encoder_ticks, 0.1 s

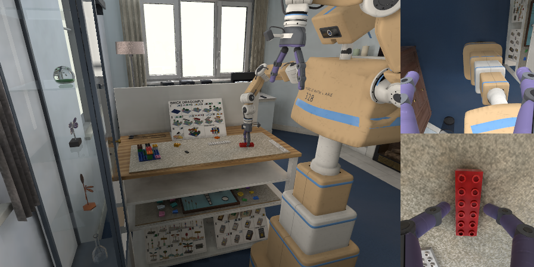R joints 55 88 -104 108 -42 -15 24, 173 -511 32, 0 0 -100, 17 99 0, 44, tips 0 -31 146, 0 29 147. L joints 154 -5 -144 65 -84 77 -140, 397 182 545, 4 0 -100, 0 -100 0, 126, tips 0 75 146, 0 -74 147. Torso joints 583. Base. Camera 810 796 641, -22 -91 -35, -97 24 -1
2670,3044,862,3278,1573,1875,2318,44,0,-31,146,0,29,147,3796,1994,410,2782,1091,2921,457,126,0,75,146,0,-74,147,583,0,0,2048

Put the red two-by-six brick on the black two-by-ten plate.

2664,3040,859,3273,1583,1872,2316,44,0,-31,146,0,30,147,3796,1994,410,2782,1091,2920,456,126,0,75,146,0,-74,147,583,0,0,2048
